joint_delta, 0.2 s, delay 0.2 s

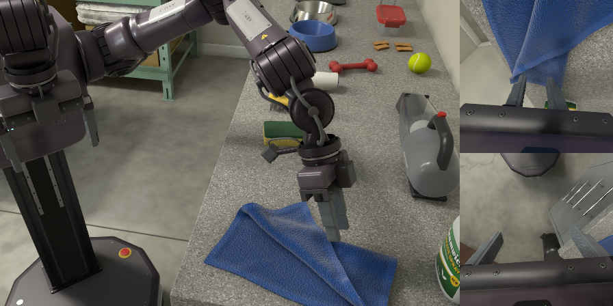R joints 147 10 -102 96 -84 55 173, 375 14 1111, 0 0 -100, 0 100 0, 110. L joints -49 137 43 75 -54 18 150, 681 363 996, 49 -1 -87, -38 90 -22, 31. Torso joints 618. Camera 977 -53 1527, -65 44 -62, 55 83 1

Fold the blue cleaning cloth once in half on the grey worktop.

R500500499500500500499500 L587450423562416590323500
